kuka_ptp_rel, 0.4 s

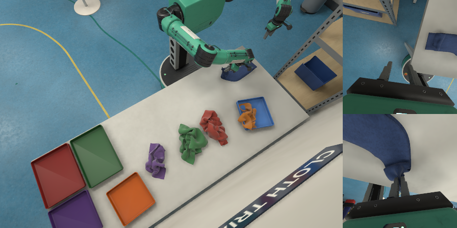R joints 101 2 -118 92 118 -80 39, 452 29 847, -31 -27 -91, 65 -76 0, 6. L joints 87 83 -85 127 91 -92 44, 419 405 941, 0 0 -100, 0 -100 0, 44. Torso joints 579. Base. Camera 919 -716 2015, -31 17 -94, 52 85 -1

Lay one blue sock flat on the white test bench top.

R: PTP_REL {A1 -5.11, A2 -5.94, A3 -1.29, A4 -13.57, A5 5.08, A6 -10.65, A7 -6.07}
R: GRIP(6.7)
L: PTP_REL {A1 -0.13, A2 0.00, A3 -0.10, A4 0.07, A5 -0.17, A6 0.17, A7 0.06}
SET_torso({t1 1.6})
